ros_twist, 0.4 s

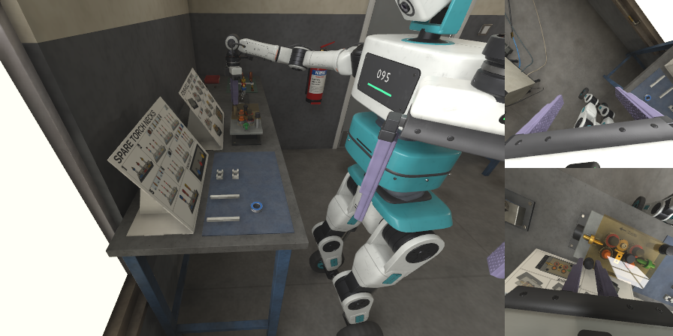R 474 -598 146, 0 0 -100, -18 98 0, 29. L 306 378 323, 0 0 -100, 76 -65 0, 128. Base. Camera 532 523 542, -11 -80 -59, -99 13 1

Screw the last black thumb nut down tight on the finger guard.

right_twist: {linear: {x: 0.000, y: 0.000, z: 0.000}, angular: {x: 0.00, y: 0.00, z: 0.89}}
right_gripper: {position: 0.029}
left_twist: {linear: {x: 0.000, y: 0.000, z: 0.000}, angular: {x: 0.00, y: 0.00, z: 0.00}}
left_gripper: {position: 0.128}
cmd_vel: {linear: {x: 0.000, y: 0.000}, angular: {z: 0.000}}
